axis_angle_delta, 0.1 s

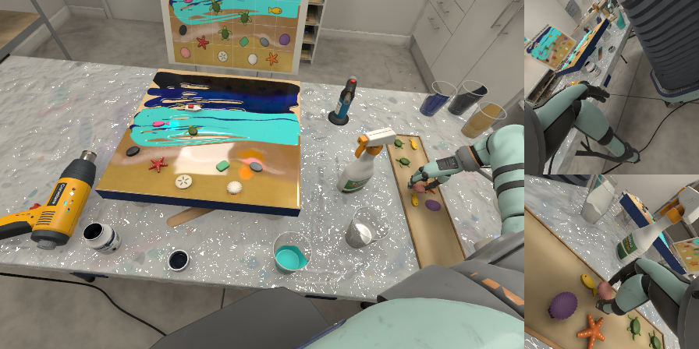R 253 -600 37, 0 0 -100, 52 86 0, 18, tips 13 18 105, 13 61 105, 5 36 58. L 270 517 101, -7 -3 -100, -41 91 0, 81, tips 13 16 100, 18 -95 101, 3 -95 102. Base. Head -25 50. Camera 117 -33 610, 49 -27 -83, -42 -91 5

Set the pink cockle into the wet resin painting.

right position: 0.1 -0.2 1.7; rotation: -0.89 0.44 0.13 0.3; gripper: 0.4; thumb: 0.0 0.4 -0.1; index: 0.1 -0.6 -0.1; middle: 0.0 0.0 0.0
left position: 0.0 0.0 0.0; thumb: 0.0 0.0 0.0; index: 0.0 0.0 0.0
base: 0.0 0.0 0.0
head: 0.1 -0.1
